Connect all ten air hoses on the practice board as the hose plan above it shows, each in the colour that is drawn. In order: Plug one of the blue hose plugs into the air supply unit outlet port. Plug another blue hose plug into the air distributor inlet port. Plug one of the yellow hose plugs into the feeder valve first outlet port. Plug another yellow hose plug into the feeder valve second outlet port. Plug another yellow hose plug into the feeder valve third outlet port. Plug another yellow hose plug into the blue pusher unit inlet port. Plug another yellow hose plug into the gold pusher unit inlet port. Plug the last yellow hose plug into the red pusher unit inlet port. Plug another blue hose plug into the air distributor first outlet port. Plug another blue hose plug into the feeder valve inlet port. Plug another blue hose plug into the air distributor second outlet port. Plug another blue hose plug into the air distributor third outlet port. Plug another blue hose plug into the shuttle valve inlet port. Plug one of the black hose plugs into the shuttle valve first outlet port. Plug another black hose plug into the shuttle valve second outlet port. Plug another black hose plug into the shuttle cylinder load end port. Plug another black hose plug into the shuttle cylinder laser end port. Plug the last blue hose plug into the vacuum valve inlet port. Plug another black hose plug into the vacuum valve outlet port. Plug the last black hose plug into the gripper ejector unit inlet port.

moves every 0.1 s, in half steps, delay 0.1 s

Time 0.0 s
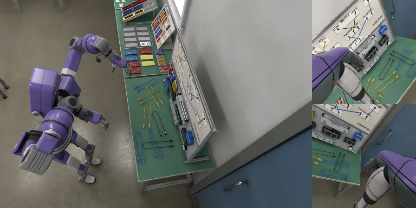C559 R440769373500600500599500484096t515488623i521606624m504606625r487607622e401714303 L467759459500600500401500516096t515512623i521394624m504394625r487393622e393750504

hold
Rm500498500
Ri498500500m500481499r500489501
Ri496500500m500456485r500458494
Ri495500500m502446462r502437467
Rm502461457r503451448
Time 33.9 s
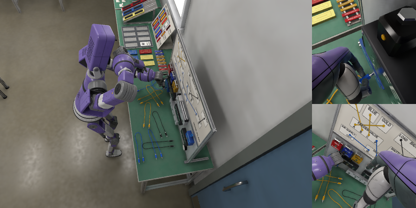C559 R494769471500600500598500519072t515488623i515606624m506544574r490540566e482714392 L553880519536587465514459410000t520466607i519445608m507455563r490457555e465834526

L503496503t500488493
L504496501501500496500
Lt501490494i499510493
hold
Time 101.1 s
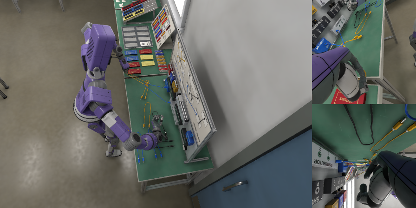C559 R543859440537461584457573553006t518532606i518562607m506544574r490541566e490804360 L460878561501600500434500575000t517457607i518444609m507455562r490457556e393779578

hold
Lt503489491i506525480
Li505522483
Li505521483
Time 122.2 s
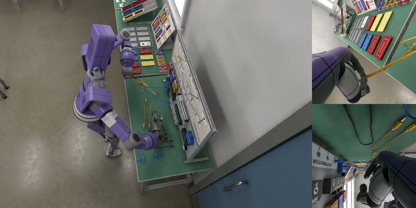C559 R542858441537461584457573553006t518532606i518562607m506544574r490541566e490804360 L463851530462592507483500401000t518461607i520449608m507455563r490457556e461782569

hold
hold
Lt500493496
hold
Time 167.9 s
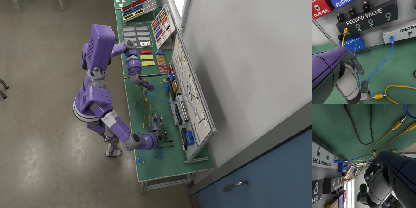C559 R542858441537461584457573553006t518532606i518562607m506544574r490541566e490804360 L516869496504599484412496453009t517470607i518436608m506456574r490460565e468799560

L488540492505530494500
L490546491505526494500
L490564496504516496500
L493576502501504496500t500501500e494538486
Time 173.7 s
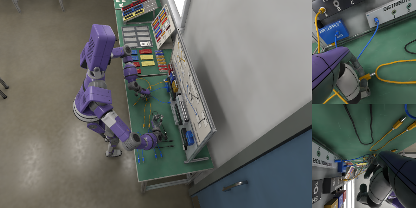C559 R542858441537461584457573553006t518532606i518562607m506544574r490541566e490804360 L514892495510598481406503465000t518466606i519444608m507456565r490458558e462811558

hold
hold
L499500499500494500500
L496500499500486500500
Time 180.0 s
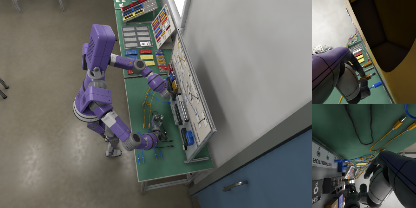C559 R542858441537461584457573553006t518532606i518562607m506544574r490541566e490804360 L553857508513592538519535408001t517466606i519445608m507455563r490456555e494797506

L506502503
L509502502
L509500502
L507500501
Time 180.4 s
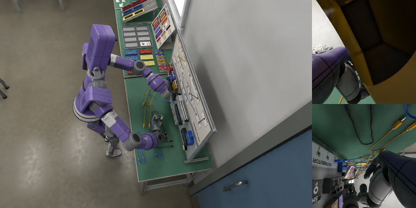C559 R542858441537461584457573553006t518532606i518562607m506544574r490541566e490804360 L554857508513592538519535408001t517466606i519445608m507455563r490456555e493798505

L507500501t501493497i501506497
Lt501492496i501507496
Lt502491495i502508495
Lt502490495i502509495
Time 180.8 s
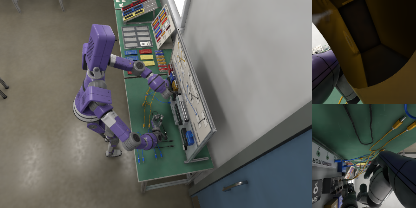C559 R542858441537461584457573553006t518532606i518562607m506544574r490541566e490804360 L555857508513592538519535408001t517465606i519444608m507455563r490456555e493798504

Lt502489494i502510494
Lt502488494
hold
hold
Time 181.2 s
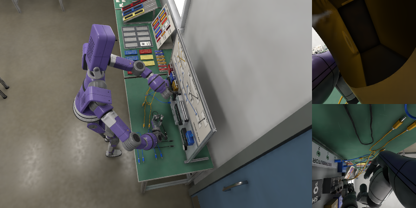C559 R542858441537461584457573553006t518532606i518562607m506544574r490541566e490804360 L555857509513592538519535408000t517465606i519444608m507455563r490456555e493798504

L504500501t503482490i504516490m500500501r500501501e497508500
L507500501500500497500t504477484i505521484
L507500504501500496500t504476483
L509498502501500496500i505523483
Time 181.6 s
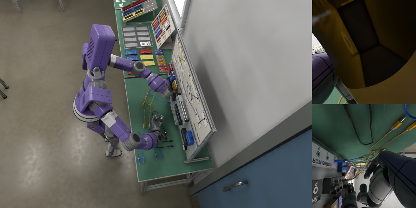C559 R542858441537461584457573553006t518532606i518562607m506544574r490541566e490804360 L555857509514592537519535408000t517465606i519444608m507455563r490457556e493799504

L510498504501500496500m500500499r500500499e497506497
L512496505501500496500
L512498505501500496500
L511498502501500496500
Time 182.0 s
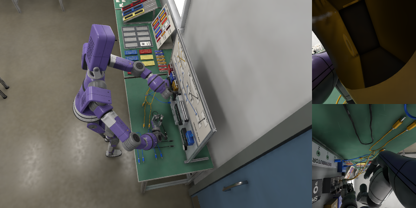C559 R542858441537461584457573553006t518532606i518562607m506544574r490541566e490804360 L557857509517591538520535408000t516464607i519445609m507455562r490457555e493800504

L513498504501500496500
L513498504501500496500
hold
hold
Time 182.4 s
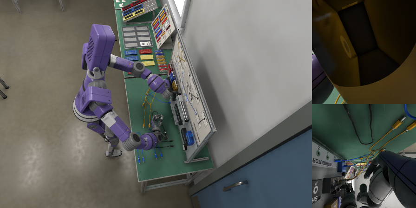C559 R542858441537461584457573553006t518532606i518562607m506544574r490541566e490804360 L558857509519590539521535409000t515464607i519445609m507455562r490457555e493800503

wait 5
L507498501
L504498501
L503498500
L500498500t506476483
L496498499
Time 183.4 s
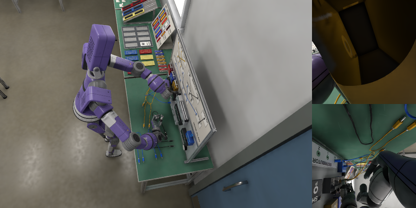C559 R542858441537461584457573553006t518532606i518562607m506544574r490541566e490804360 L557857509519590539521535409000t516464607i519445609m507455562r490457555e493800504

L494498497
hold
hold
hold
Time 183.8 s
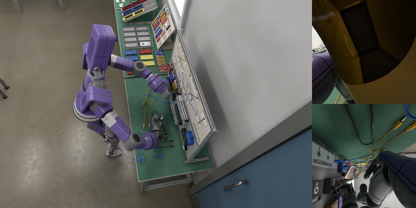C559 R543859441537461584457573553006t518532606i518562607m506544574r490541566e490804360 L557857509519590539521535409000t517464607i519445609m507455562r490457555e493800505

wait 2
L499498499
L500498500t505481488i504518487
Lt502493496i501507496
Lt500501500i500499500
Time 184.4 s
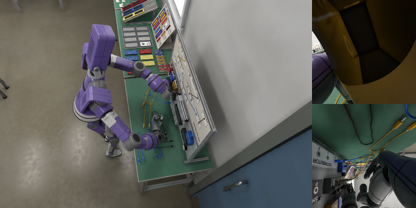C559 R542858441537461584457573553006t518532606i518562607m506544574r490541566e490804360 L557857509519590539521535409000t517465607i519445609m507455562r490457555e493800504

L500500500t500501500
Lt500502500i500498500
Lt500503500i500497500
Lt500506500i499493499m500500502r500501502
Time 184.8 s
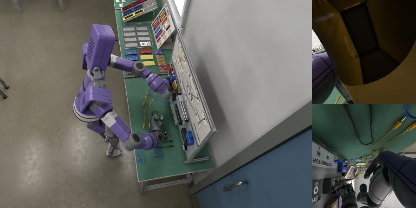C559 R542858441537461584457573553006t518532606i518562607m506544574r490541566e490804360 L557857509519590539521535409003t517467607i519443609m507455562r490457555e493800504

Li499492499m500501506r500501505
Lt501502500i499495499m500502507r500501505
Li500499499m500501507r500501506
Lt501499499m500500506r500501505
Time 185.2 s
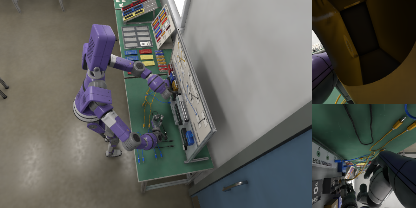C559 R542859441537461584457573553006t518532606i518562607m506544574r490541566e490804360 L557857509519590539521535409011t517472607i518435608m507457568r490458560e493800504

Lr500501504
Lt500499500
Lr500500501
Lr500500501
L497498500
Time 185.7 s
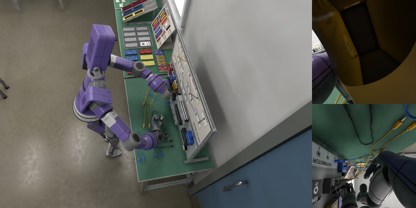C559 R542858441537461584457573553006t518532606i518562607m506544574r490541566e490804360 L557857509519590539521535409009t518470607i518436608m507457574r490460565e493800504

L483494495
L465484487499500499500e507476539
L450466481499502499500e517430543
L438450479499502501500e518400533
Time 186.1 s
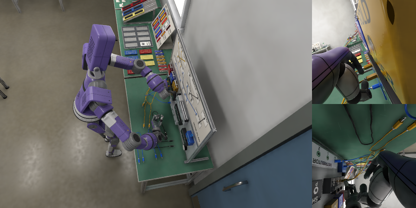C559 R542859441537461584457573553006t518532606i518562607m506544574r490541566e490804360 L552854507520590538521534408009t518470607i518436608m507457574r490460566e493798509

L440458477496508504500e510418528
L449476472495518506500
L458490469492524506500
L465498465489528506500e498478523
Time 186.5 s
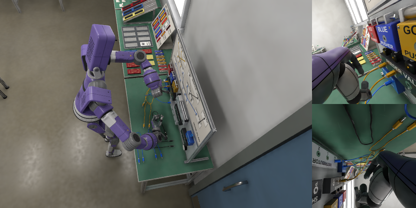C559 R542859441537461584457573553006t518532606i518562607m506544574r490541566e490804360 L539847500523592532508531405009t518470607i518436608m507457574r490460566e495782518

L465502465489530506500
L460502466489532506500
L460502469489532506500
L459502471489530506500
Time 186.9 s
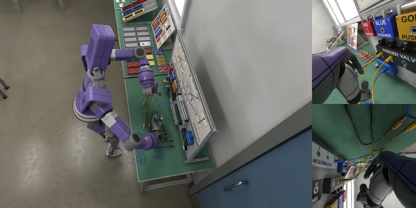C559 R542858441537461584457573553006t518532606i518562607m506544574r490541566e490804360 L532847493525595520487524404009t518470607i518436608m507457574r490460566e495779522

L460502469489530506500
L462502468489532506500
L463502466490532505500e499488510
L465504468492530506500
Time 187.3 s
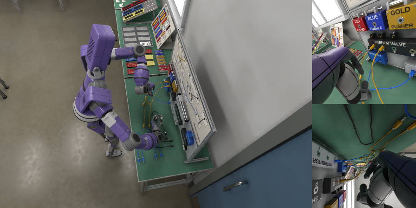C559 R542858441537461584457573553006t518532606i518562607m506544574r490541566e490804360 L523848485525597506463515408009t518470607i518436608m507457574r490460566e494777526

L469510466492532506500
L473516467493532505500
L475520469496534504500
L477520468496532504500
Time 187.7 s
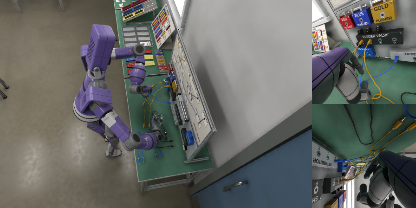C559 R542858441537461584457573553006t518532606i518562607m506544574r490541566e490804360 L516851477521598495439509421009t518470607i518436608m507457574r490460566e494777527

L479520467496532504500
L482520470497534503500e496524507
L482522470497534503500e492536514
L482522470496532504500e492538514
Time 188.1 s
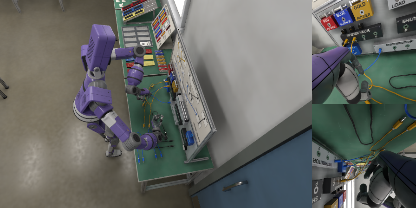C559 R542858441537461584457573553006t518532606i518562607m506544574r490541566e490804360 L512855470517598489423506437009t518470607i518436608m507457574r490460566e493780527

L479522467496534504500e491538513
L479522467497532503500e492536512
L482520467497532503500
L483522468496532504500
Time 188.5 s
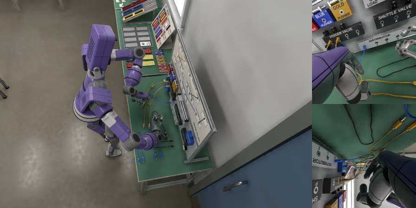C559 R542858441537461584457573553006t518532606i518562607m506544574r490541566e490804360 L507860463510598483410502457009t518470607i518436608m507457574r490460566e492788529

L488516475497524503500
L491510483499514501500
L495504490497506500500
hold
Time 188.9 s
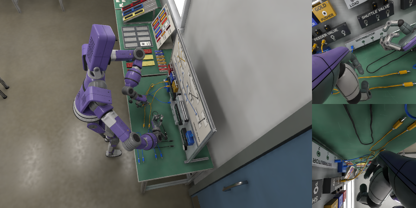C559 R542858441537461584457573553006t518532606i518562607m506544574r490541566e490804360 L505863457506598480404500472009t518470607i518436608m507457574r490460566e492789529

L501500501500500500500
hold
L501504499500502500500
L501516487500506500500e497520497
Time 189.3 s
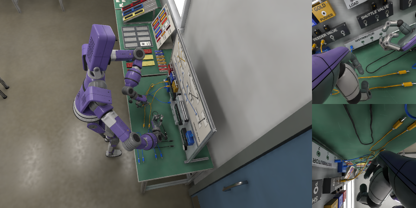C559 R542858441537461584457573553006t518532606i518562607m506544574r490541566e490804360 L505863458506598480404500473009t518470607i518436608m507457574r490460566e491789529

L502532474500512500500e491544495
L504548457500520497500e484570488
L505560445500524494500e478584483
L504568439498526496500
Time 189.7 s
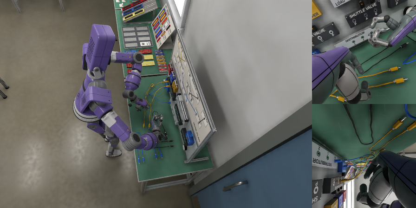C559 R542859441537461584457573553006t518532606i518562607m506544574r490541566e490804360 L506873449504598480401501486009t518470607i518436608m507457574r490460566e488803526

L507568439498524496500e480566465
L514564437500520494500
L516558438498514496500
L514540453500508497500
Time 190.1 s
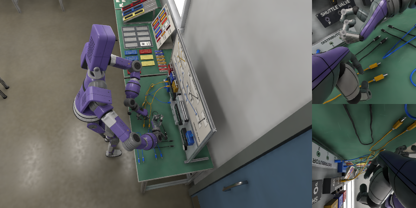C559 R542858441537461584457573553006t518532606i518562607m506544574r490541566e490804360 L508886437504598480400504500009t518470607i518436608m507457574r490460566e486813519

L509526470500504497500
L504510484499502499500
L500504494
hold
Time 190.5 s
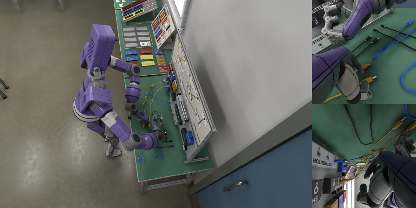C559 R542858441537461584457573553006t518532606i518562607m506544574r490541566e490804360 L509890431504598479400505503009t518470607i518436608m507457574r490460566e485817512

hold
L501504501
L500510503
L502516504
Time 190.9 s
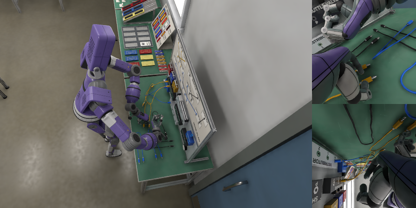C559 R542858441537461584457573553006t518532606i518562607m506544574r490541566e490804360 L509892431504598479400505503009t518470607i518436608m507457574r490460566e484817512

L502518504e487516505
L500518503
L499516501500500497500e485520505
L497514500
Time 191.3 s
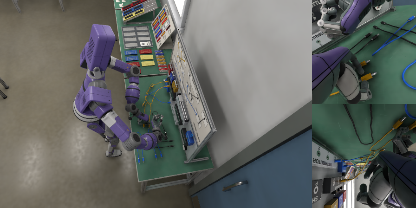C559 R542858441537461584457573553006t518532606i518562607m506544574r490541566e490804360 L510895432504598479400505503009t518470607i518436608m507457574r490460566e482821513

L499510501
hold
Lt500501500
Lt500501501
L501504501500500500500
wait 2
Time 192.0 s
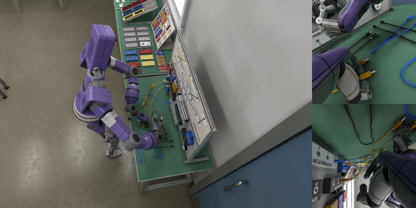C559 R542858441537461584457573553006t518532606i518562607m506544574r490541566e490804360 L509896432505598479400506503009t518470606i518436608m507457574r490460566e481822513

hold
L500502500
Lt500501502
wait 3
L500502503
hold
L500502500
Lt499502501
hold
hold
Lt500495500i500505500
hold
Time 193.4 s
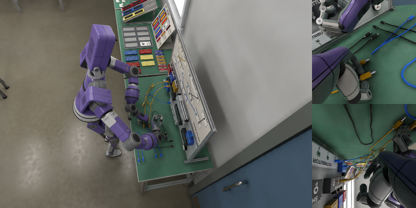C559 R542858441537461584457573553006t518532606i518562607m506544574r490541566e490804360 L509896432505598479400506503008t517470607i518437608m507457574r490460566e481822513

Li500505500
Li501505500
Li500501500
Lt500502499i500501499
Lt500499498i500503498m500500498r500500498
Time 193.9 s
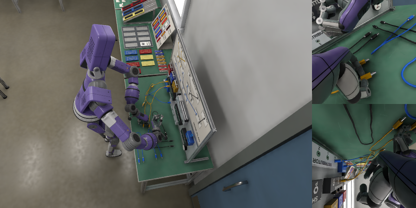C559 R542858441537461584457573553006t518532606i518562607m506544574r490541566e490804360 L509896432505598479400506503003t518467606i518442608m507457574r490460566e481822513

Lm500500497r500500497
Lt500497499i500504499m500500497r500500497
L500502500t500497499m500500497r500500497
Lm500500497r500500497
Lm500500497r500500497
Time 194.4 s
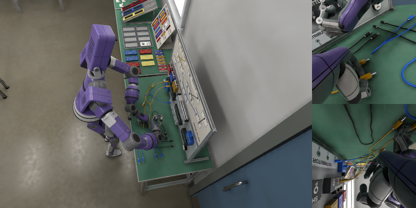C559 R542858441537461584457573553006t518532606i518562607m506544574r490541566e490804360 L509896432505598479400506503002t518466606i518443608m507457570r490460562e481822513

Lm500500497r500500497
hold
Lm500499498r500499498
hold
hold
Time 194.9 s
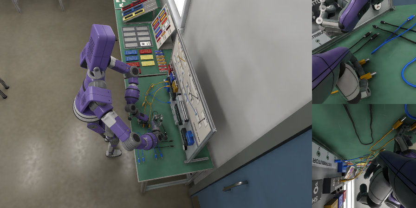C559 R542858441537461584457573553006t518532606i518562607m506544574r490541566e490804360 L509896432505598479400506503002t518466606i518443608m507456565r490459558e481822513

L500494500i501504498r500499501
L497488500m500500502r500500502
L499482499t501497499i501504498m500501503r500500503
L501480499t501496498i501505498
L501480499t501495498m499500500r499500500
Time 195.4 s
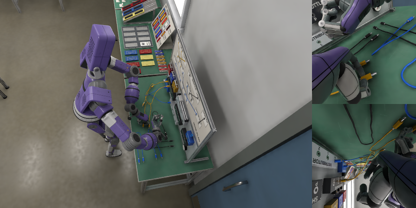C559 R542858441537461584457573553006t518532606i518562607m506544574r490541566e490804360 L509893432505598479400506503001t518466606i519444607m507456568r490459560e482821514

L500480500t500495498m500499498r500499498
Lm500500497r500499497
L500496500m500500497
Lr500499498
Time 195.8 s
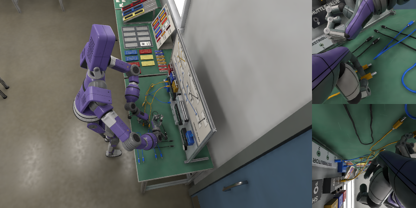C559 R542858441537461584457573553006t518532606i518562607m506544574r490541566e490804360 L509890432505598479400506503001t518466606i519444608m507456566r490458558e482820515

hold
Lm500499499
L497492500500500503500
L490478502500498503500e509488502
